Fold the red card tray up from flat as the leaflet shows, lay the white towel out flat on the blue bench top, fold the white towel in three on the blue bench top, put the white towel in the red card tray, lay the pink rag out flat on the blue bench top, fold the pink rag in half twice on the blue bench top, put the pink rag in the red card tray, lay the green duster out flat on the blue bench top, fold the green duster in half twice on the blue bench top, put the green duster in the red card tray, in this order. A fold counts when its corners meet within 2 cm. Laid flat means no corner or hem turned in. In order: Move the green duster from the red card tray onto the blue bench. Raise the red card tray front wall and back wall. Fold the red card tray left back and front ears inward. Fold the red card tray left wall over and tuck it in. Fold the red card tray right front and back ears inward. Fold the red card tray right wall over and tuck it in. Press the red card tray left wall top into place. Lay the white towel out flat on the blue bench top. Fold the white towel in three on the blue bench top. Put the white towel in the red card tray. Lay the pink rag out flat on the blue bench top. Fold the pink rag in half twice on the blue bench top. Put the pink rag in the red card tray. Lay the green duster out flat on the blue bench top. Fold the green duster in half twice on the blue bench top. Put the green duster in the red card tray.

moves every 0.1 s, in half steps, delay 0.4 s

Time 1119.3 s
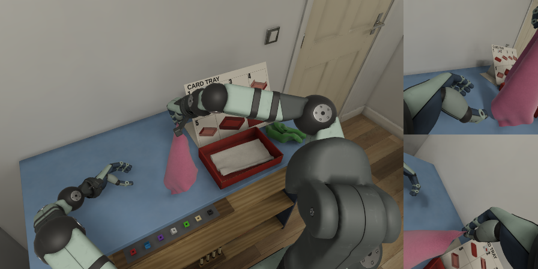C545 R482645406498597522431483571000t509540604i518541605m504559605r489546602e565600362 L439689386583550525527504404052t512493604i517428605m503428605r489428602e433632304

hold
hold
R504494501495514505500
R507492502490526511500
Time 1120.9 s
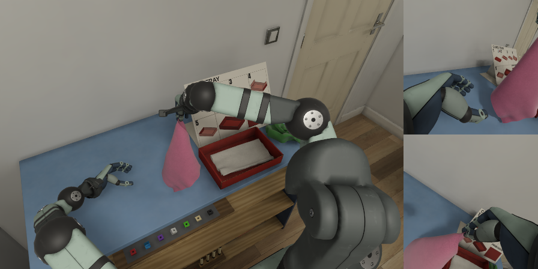C545 R484642407483598506483492598000t509539604i518541605m504559605r489546602e558596355 L439689386583550525527504404052t512493604i517428605m503428605r489428602e433632304

R508496500488530511500
R508492500489530513500e477502483
R510496500489530513500
R510494498488530511500e480502484
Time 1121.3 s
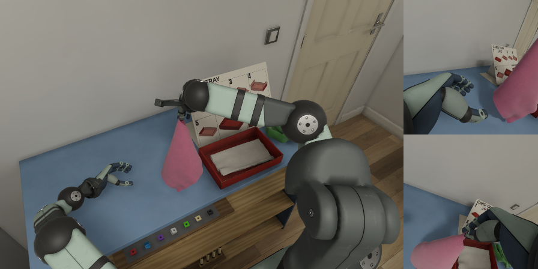C545 R485641407475597501507500600000t509539604i518541605m504559605r489546602e554595351 L439689386583550525527504404052t512493604i517428605m503428605r489428602e433632304

R510494498488530511500
R510494500488530511500e480504486
R510496500488528511500
R512494499489530513500e481508490
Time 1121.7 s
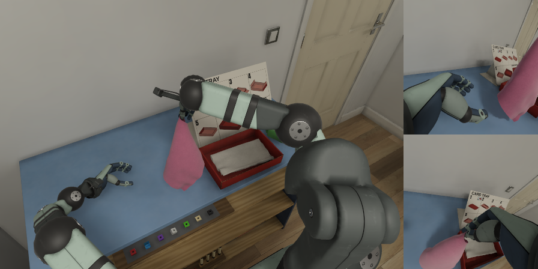C545 R485640407467594500529511595000t509539604i518541605m504559605r489546602e550595347 L439689386583550525527504404052t512493604i517428605m503428605r489428602e433632304

R512496499487530514500
R510494500489530513500e481510490
R510496498488530511500
R512496497488530511500e482508492
